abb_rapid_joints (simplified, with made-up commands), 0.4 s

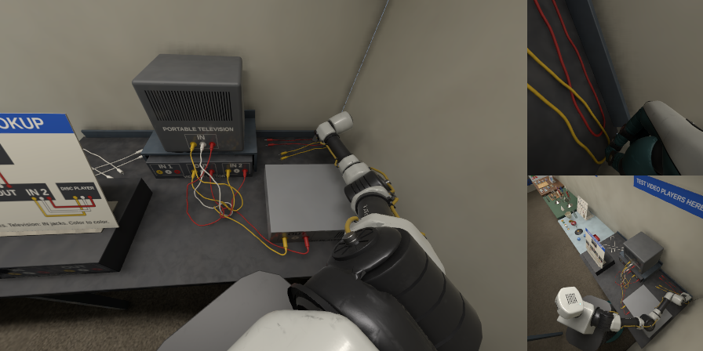R joints 24 56 59 24 -52 -5, 431 -778 46, -18 -47 -87, 93 -36 0, 0, tips 14 44 123, 17 49 125, 7 45 63, -10 43 56, -22 42 51. Torso joints 286. Base. Head -38 45. Camera 95 -56 582, 49 -43 -76, -62 -79 5
MoveAbsJ [24.3,56.2,59.1,24.3,-51.5,-4.9], v10, fine, tool0;
g_MoveTo 0.0;
Set_thumb [13.7,44.3,123.1];
Set_index [17.5,49.5,125.0];
Set_middle [6.6,45.0,62.8];
Set_ring [-9.9,42.7,55.8];
Set_little [-21.8,41.7,51.0];
Set_torso [286.1];
Set_base [0.0,0.0,0.0];
Set_head [-38.2,45.2];

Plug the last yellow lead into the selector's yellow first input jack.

MoveAbsJ [23.6,52.2,62.4,14.8,-55.3,2.9], v100, fine, tool0;
Set_thumb [15.7,43.3,122.1];
Set_index [17.5,49.5,124.0];
Set_middle [6.6,44.0,67.8];
Set_ring [-10.4,41.7,59.6];
Set_little [-20.9,39.7,53.0];
Set_base [0.0,-0.1,0.0];
